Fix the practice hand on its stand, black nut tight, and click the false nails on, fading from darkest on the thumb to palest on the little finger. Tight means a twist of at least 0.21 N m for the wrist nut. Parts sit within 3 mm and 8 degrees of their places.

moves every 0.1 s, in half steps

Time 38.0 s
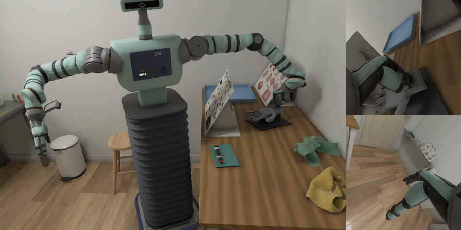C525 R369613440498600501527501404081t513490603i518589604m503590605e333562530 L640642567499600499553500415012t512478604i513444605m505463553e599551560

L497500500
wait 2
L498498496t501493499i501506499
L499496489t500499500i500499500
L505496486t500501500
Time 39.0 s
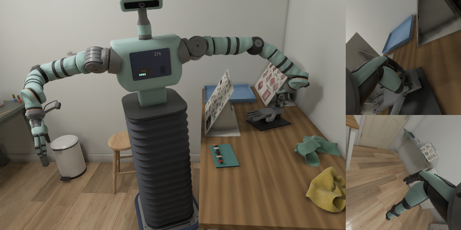C525 R369613440498600501527501404081t513490603i518589604m503590605e333562530 L645641566499600499553500415018t512481604i512438605m505463553e599556557

L486500537t500501500m500500501
L467496517i500500501m500501505
L457494490t500501500i500498500m500500505
L453494479m500500505
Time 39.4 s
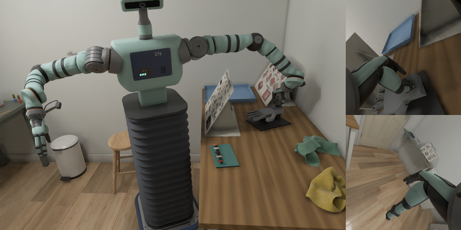C525 R369613440498600501527501404081t513490603i518589604m503590605e333562530 L640642569500600499553500415020t518485605i513441605m505463557e599550561

L454494474m500500504
L480494467t494492499
L514494463
L534498486t500499500m500500501
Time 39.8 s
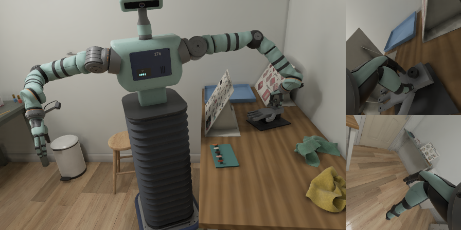C525 R369613440498600501527501404081t513490603i518589604m503590605e333562530 L636641563499600499553500415018t512482604i513439605m505463561e599549560

L541500512m500500501
L546498523m500500501
L546496523m500500501
L518498532i501507500
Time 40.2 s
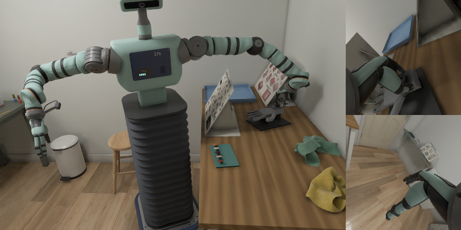C525 R369613440498600501527501404081t513490603i518589604m503590605e333562530 L645641566498600499553500415019t512482604i512437605m505464562e599557557

L486498537
L465496516i500501500
L456496488i500499500
L454494477i500499500
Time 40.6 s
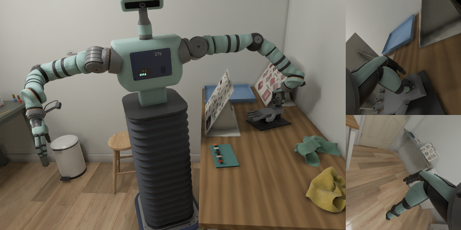C525 R369613440498600501527501404081t513490603i518589604m503590605e333562530 L640641569500600499553500415021t517485605i513439605m505464562e599550562

L457494474
L480496470t495493500
L513498467
L531498486t500499500
